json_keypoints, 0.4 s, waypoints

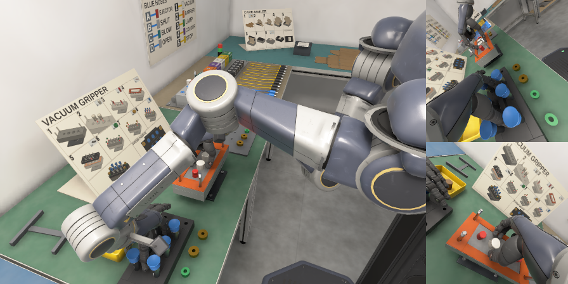R 488 16 899, 0 0 -100, 100 6 0, 35, tips 15 22 125, 24 72 125, 6 72 125, -10 40 65, -21 39 59. L 483 282 847, -3 -4 -100, -11 99 -3, 96, tips 17 1 125, 20 -91 126, 5 -153 102, -18 -145 97, -38 -123 85. Base. Camera 210 572 1411, 32 -75 -57, -92 -40 0
{"right": {"points": [488.2, 16.1, 1018.8, 460.9, 14.7, 898.8, 515.4, 18.0, 898.7], "thumb": [15.1, 22.1, 124.7], "index": [24.0, 71.7, 125.4], "middle": [6.2, 71.6, 125.5], "ring": [-10.1, 39.9, 65.1], "little": [-21.4, 39.4, 58.9]}, "left": {"points": [486.6, 286.4, 966.5, 476.7, 339.5, 844.7, 489.1, 224.3, 848.6], "thumb": [17.2, 0.5, 125.5], "index": [20.0, -90.9, 125.6], "middle": [4.7, -153.3, 101.6], "ring": [-17.9, -144.6, 97.5], "little": [-38.3, -123.3, 85.1]}, "base": [0.0, 0.0, 0.000]}

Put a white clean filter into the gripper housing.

{"right": {"points": [487.8, 15.6, 1030.8, 460.7, 14.5, 910.7, 515.5, 18.2, 910.9], "thumb": [15.2, 21.7, 124.7], "index": [24.0, 72.3, 125.4], "middle": [6.6, 71.7, 125.4], "ring": [-10.1, 40.3, 65.4], "little": [-21.2, 39.4, 58.9]}, "left": {"points": [486.8, 286.1, 967.6, 477.2, 337.7, 845.9, 489.2, 225.6, 849.7], "thumb": [18.9, -9.8, 127.8], "index": [19.7, -80.4, 126.0], "middle": [4.7, -152.7, 101.9], "ring": [-18.0, -144.5, 97.5], "little": [-38.1, -122.8, 85.3]}, "base": [-0.1, 0.1, 0.001]}
